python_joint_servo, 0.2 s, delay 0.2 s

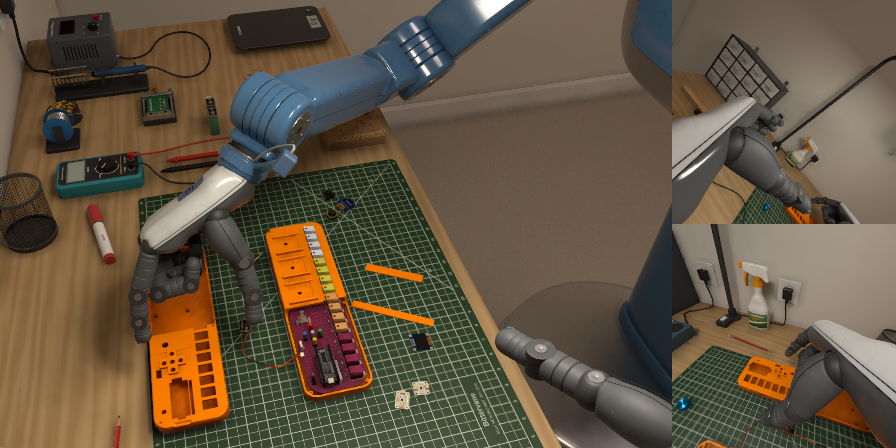R joints 48 7 -47 82 25 -66 58, 865 141 86, 3 46 -89, 100 -2 3, 81, tips 22 -3 176, 21 135 178, 9 63 100, -14 58 89, -31 56 79. L joints -3 23 35 128 56 -57 68, 656 472 297, 70 -70 -16, -70 -71 3, 136, tips 21 15 175, 30 -148 177, 6 -149 178, -18 -150 173, -40 -147 146. Torso joints 362. Camera 831 715 764, -18 -71 -68, -97 25 0
right.servo_j([0.842, 0.120, -0.814, 1.426, 0.437, -1.159, 1.020])
right.gripper.move(0.081)
right.move_thumb(0.022, -0.003, 0.176)
right.move_index(0.021, 0.135, 0.178)
right.move_middle(0.009, 0.063, 0.100)
right.move_ring(-0.014, 0.058, 0.089)
right.move_little(-0.031, 0.056, 0.079)
left.servo_j([-0.051, 0.406, 0.609, 2.234, 0.974, -0.987, 1.181])
left.gripper.move(0.136)
left.move_thumb(0.021, 0.015, 0.175)
left.move_index(0.030, -0.148, 0.177)
left.move_middle(0.006, -0.149, 0.178)
left.move_ring(-0.018, -0.150, 0.173)
left.move_little(-0.040, -0.147, 0.146)
torso.move(0.362)

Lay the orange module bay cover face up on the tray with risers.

right.servo_j([0.731, 0.266, -0.798, 1.716, 0.447, -1.266, 1.066])
right.gripper.move(0.082)
right.move_thumb(0.022, -0.004, 0.176)
right.move_index(0.022, 0.136, 0.178)
right.move_middle(0.009, 0.062, 0.106)
right.move_ring(-0.014, 0.058, 0.093)
right.move_little(-0.030, 0.056, 0.084)
left.servo_j([-0.050, 0.406, 0.608, 2.233, 0.972, -0.988, 1.182])
